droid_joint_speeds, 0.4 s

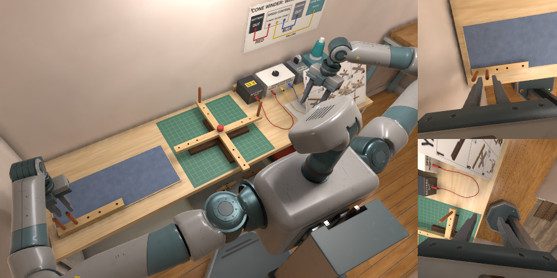R joints 135 73 -122 131 -68 85 -51, 407 -349 250, -3 14 -99, -97 -25 0, 60. L joints 91 95 -89 99 90 -92 9, 409 677 150, 0 0 -100, 9 -100 0, 29. Torso joints 733. Base. Camera -155 410 1101, 54 -27 -80, -42 -90 3

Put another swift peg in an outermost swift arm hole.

[0.00, 0.00, 0.00, 0.00, 0.00, 0.00, 0.00, 0.53, -0.07, 0.01, -0.06, 0.02, -0.01, 0.13, 0.01, 0.78, 0.000, 0.000, 0.000, 0.000]
